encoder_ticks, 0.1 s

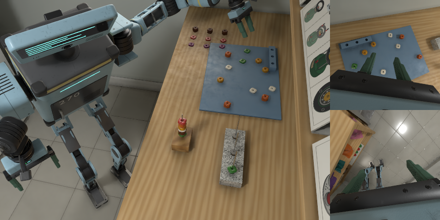R joints 4 133 39 112 128 -81 43, 431 -291 243, 0 0 -100, 0 -100 0, 110. L joints 120 107 -67 83 -85 80 -14, 357 742 233, 56 9 -82, 17 -99 1, 48. Torso joints 380. Base. Camera 1048 -246 1055, -53 38 -76, 62 78 -4
2092,3558,2494,3328,3499,1123,2540,110,3414,3268,1286,2995,1087,2960,1892,48,380,0,0,2048

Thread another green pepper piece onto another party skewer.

2097,3559,2497,3325,3502,1117,2539,110,3417,3293,1212,2949,1126,2900,1804,48,377,0,0,2048
